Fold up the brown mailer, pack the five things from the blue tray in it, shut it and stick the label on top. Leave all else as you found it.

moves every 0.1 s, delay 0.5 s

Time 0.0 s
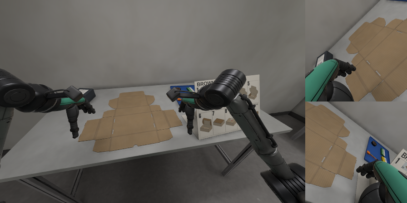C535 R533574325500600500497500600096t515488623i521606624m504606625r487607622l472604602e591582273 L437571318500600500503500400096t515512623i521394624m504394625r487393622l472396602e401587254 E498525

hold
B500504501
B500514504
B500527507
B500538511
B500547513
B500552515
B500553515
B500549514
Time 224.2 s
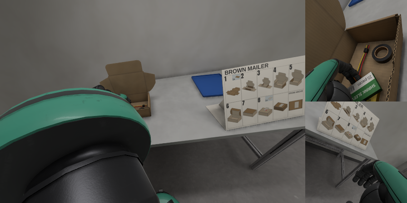C539 R612584231506599516537483591042t515518624i521575625m504575625r488576622l472578609e563594149 L440613380500600500433500426043t515484625i523426626m506427625r490457556l478458551e420592285 E557534

L500492499r500500502
L500478499
L500464499r500501501l501500502
L501453500r500501501
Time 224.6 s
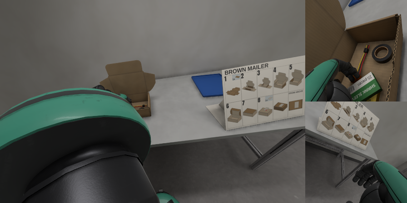C539 R612584231506599516537483591042t515518624i521575625m504575625r488576622l472578609e563594149 L440613380500600500433500426055t515489625i523419626m506418626r490459562l478460556e420592285 E557534

L509454499500503500500
L525463498500507500500r500500501l500501501
L538476497500511500500
L547489497499513500500
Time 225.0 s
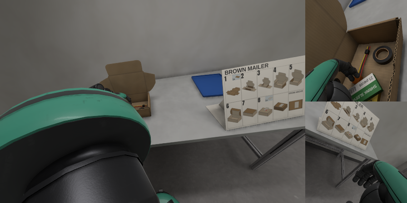C539 R612584231506599516537483591042t515518624i521575625m504575625r488576622l472578609e563594149 L440609379500600500433500426055t515488625i523419626m506418626r490459565l478460558e420591286 E557534

L551497496499515500500
L553500496500515500500
L553500496500515499500
L553500496500515499500
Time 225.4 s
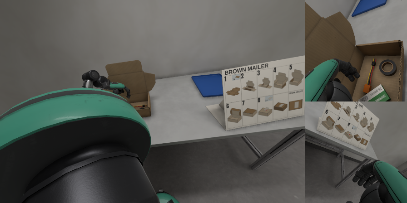C539 R612584231506598516537483591042t515518624i521575625m504575625r488576622l472578609e563594149 L444591379500600500430500429055t515488625i523419626m506418626r490460566l479461559e417586293 E557534

L552500496500515499500
L552500497500515499500
L552500498500515499500
L553500497500515499500
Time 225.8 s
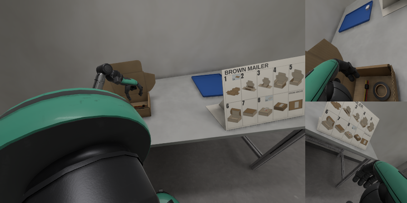C539 R612584231506599516537483591042t515518624i521575625m504575625r488576622l472578609e563594149 L465589377499600500416499445055t515488625i523419626m506418626r490460566l479461560e419584301 E557534

L553500496500515499500
L554499496501515499500
L548499497501513499500e514475528
L540499498500511498500
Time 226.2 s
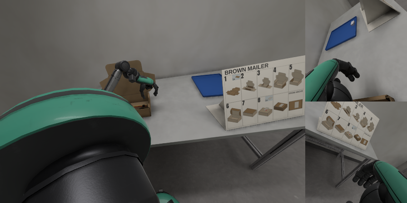C539 R612584231506599516537483591042t515518624i521575625m504575625r488576622l472578609e563594149 L488589376499600499406499465055t515488625i523419626m506418626r490460566l479461560e422581311 E557534

L527499499500508498500
hold
hold
L500500501
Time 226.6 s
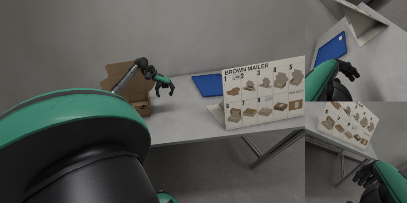C539 R612584231506599516537483591042t515518624i521575625m504575625r488576622l472578609e563594149 L510589374498600499401498487055t515488625i523419626m506418626r490460566l479461560e428573324 E557534

hold
hold
B501500500
B505500499
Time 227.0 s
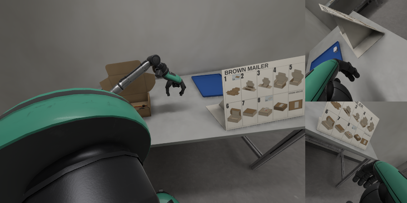C539 R612584231506599516537483591042t515518624i521575625m504575625r488576622l472578609e563594149 L522589373499600500400499499055t515488625i523419626m506418626r490460566l479461560e432565331 E557534

B510500498
B516501496
B522501495
B528501494
B532501493
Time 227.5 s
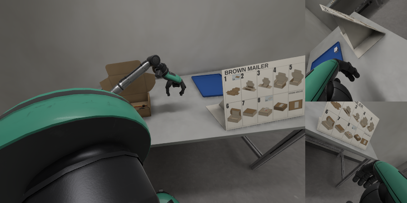C539 R612584231506599516537483591042t515518624i521575625m504575625r488576622l472578609e563594149 L522589374500600500400500499055t515488625i523419626m506418626r490460566l479461560e433566331 E557534

B535501492
B538501491
B542502491
B544502491
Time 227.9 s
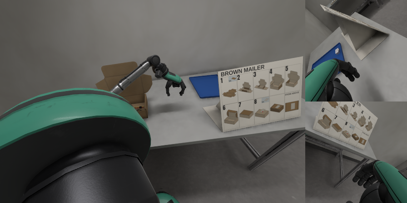C539 R612584231506598516537483591042t515518624i521575625m504575625r488576622l472578609e563594149 L522589374500600500400500498055t515488625i523419626m506418626r490460566l479461560e433566332 E557534

B545501490
B545501490
B544502490
B543502490
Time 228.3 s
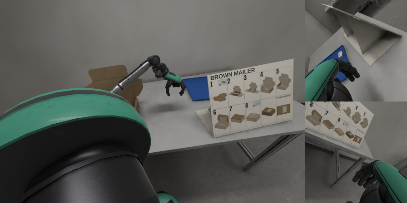C539 R612584231506598516537483591042t515518624i521575625m504575625r488576622l472578609e563594149 L522589374500600500400500498055t515488625i523419626m506418626r490460566l479461560e433566331 E557534

B541501491
B538501492
B535501492
B531501493
